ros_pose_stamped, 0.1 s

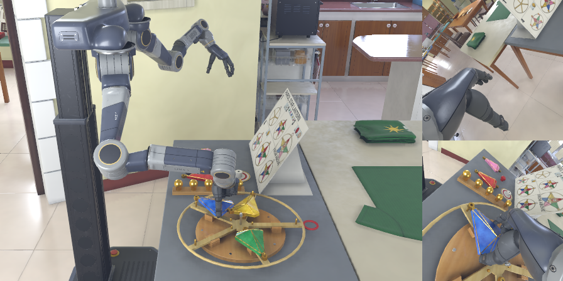R 400 -332 859, -1 0 -100, 12 99 0, 52, tips 15 1 125, 15 92 126, 6 45 63, -10 43 56, -22 41 51. L 420 631 999, -1 0 -100, -90 43 0, 96, tips 15 12 123, 21 -106 124, 4 -106 125, -13 -107 122, -28 -104 102. Base. Camera 352 -1539 1650, 1 90 -43, 100 -1 1
right_pose: {position: {x: 0.3995, y: -0.3324, z: 0.8590}, orientation: {x: -0.058, y: -0.998, z: 0.001, w: 0.002}}
right_gripper: {position: 0.0522}
right_thumb: {thumb_x: 0.0155, thumb_y: 0.0010, thumb_z: 0.1247}
right_index: {index_x: 0.0151, index_y: 0.0917, index_z: 0.1257}
right_middle: {middle_x: 0.0063, middle_y: 0.0448, middle_z: 0.0627}
right_ring: {ring_x: -0.0099, ring_y: 0.0425, ring_z: 0.0562}
right_little: {little_x: -0.0216, little_y: 0.0415, little_z: 0.0513}
left_pose: {position: {x: 0.4199, y: 0.6306, z: 0.9993}, orientation: {x: 0.533, y: -0.846, z: 0.000, w: 0.003}}
left_gripper: {position: 0.0960}
left_thumb: {thumb_x: 0.0151, thumb_y: 0.0120, thumb_z: 0.1231}
left_index: {index_x: 0.0211, index_y: -0.1057, index_z: 0.1242}
left_middle: {middle_x: 0.0040, middle_y: -0.1062, middle_z: 0.1253}
left_ring: {ring_x: -0.0125, ring_y: -0.1069, ring_z: 0.1215}
left_little: {little_x: -0.0281, little_y: -0.1044, little_z: 0.1022}
base: {forward: 0.0000, left: 0.0000, turn_left: 0.000}

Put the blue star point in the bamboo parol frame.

right_pose: {position: {x: 0.3996, y: -0.3319, z: 0.8570}, orientation: {x: -0.058, y: -0.998, z: 0.002, w: 0.002}}
right_gripper: {position: 0.0371}
right_thumb: {thumb_x: 0.0170, thumb_y: 0.0314, thumb_z: 0.1237}
right_index: {index_x: 0.0169, index_y: 0.0618, index_z: 0.1236}
right_ring: {ring_x: -0.0100, ring_y: 0.0428, ring_z: 0.0560}
right_little: {little_x: -0.0213, little_y: 0.0415, little_z: 0.0513}
left_pose: {position: {x: 0.4198, y: 0.6307, z: 0.9993}, orientation: {x: 0.533, y: -0.846, z: 0.000, w: 0.003}}
